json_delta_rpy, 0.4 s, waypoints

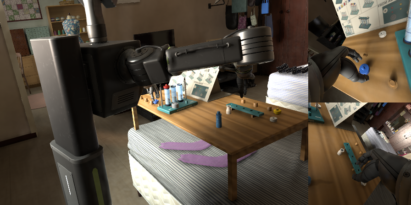R 540 -275 353, 0 0 -100, 94 34 0, 28, tips 12 19 105, 20 60 105, 5 60 106, -8 34 55, -18 33 50. L 521 261 256, 8 -15 -98, -90 -43 0, 49, tips 12 -8 105, 20 -69 105, 5 -70 105, -8 -34 56, -18 -33 50. Base. Camera -429 -802 698, 63 71 -31, 72 -68 -10

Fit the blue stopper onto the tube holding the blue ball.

{"right": {"position": {"x": 0.1, "y": 0.0, "z": -0.1}, "thumb": {"thumb_x": 0.2, "thumb_y": 0.3, "thumb_z": 0.0}, "index": {"index_x": 0.0, "index_y": 0.1, "index_z": 0.0}, "middle": {"middle_x": 0.0, "middle_y": -0.1, "middle_z": 0.0}, "ring": {"ring_x": 0.0, "ring_y": 0.0, "ring_z": 0.1}, "little": {"little_x": 0.2, "little_y": 0.0, "little_z": -0.7}}, "left": {"position": {"x": -0.7, "y": 0.3, "z": -18.5}, "thumb": {"thumb_x": 0.1, "thumb_y": -0.1, "thumb_z": 0.0}, "index": {"index_x": 0.0, "index_y": -0.6, "index_z": 0.6}, "middle": {"middle_x": -0.1, "middle_y": 0.7, "middle_z": -0.1}, "ring": {"ring_x": 0.0, "ring_y": 0.0, "ring_z": -0.5}, "little": {"little_x": 0.3, "little_y": 0.0, "little_z": -0.2}}}
